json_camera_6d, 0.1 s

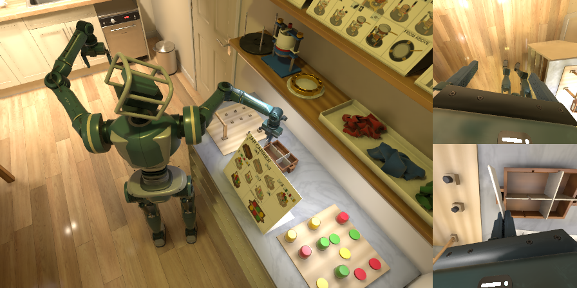R 306 -27 1504, -2 61 79, 74 54 -40, 2. L -641 -436 1418, -1 62 79, 99 -9 9, 110. Base. Camera 1274, 1 -62 -79
{"right": {"position": [0.306, -0.027, 1.504], "rotation": [0.675, -0.578, 0.459, 0.737, 0.542, -0.403], "gripper": 0.002}, "left": {"position": [-0.641, -0.436, 1.418], "rotation": [-0.126, -0.783, 0.610, 0.992, -0.092, 0.087], "gripper": 0.110}, "base": [0.000, 0.000, 0.000]}

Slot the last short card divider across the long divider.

{"right": {"position": [0.326, 0.003, 1.479], "rotation": [0.798, -0.470, 0.376, 0.602, 0.638, -0.480], "gripper": 0.000}, "left": {"position": [-0.641, -0.436, 1.418], "rotation": [-0.126, -0.783, 0.610, 0.992, -0.092, 0.087], "gripper": 0.110}, "base": [0.000, 0.000, 0.000]}
